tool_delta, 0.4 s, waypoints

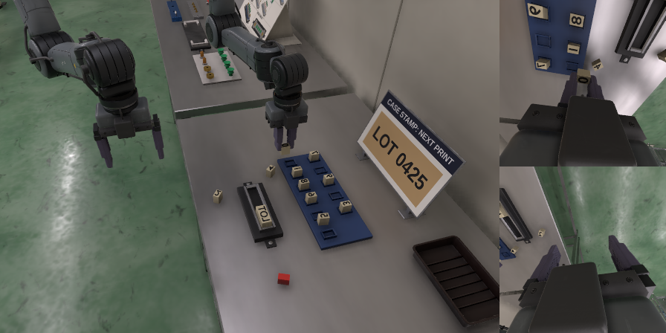R -242 505 598, 0 100 0, -97 0 -26, 94. L 90 613 773, 0 100 -1, -97 0 -26, 23. Base. Camera 712, 0 67 74, 100 0 0

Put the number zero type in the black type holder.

R500500500 L500500500500500500494 B593462500
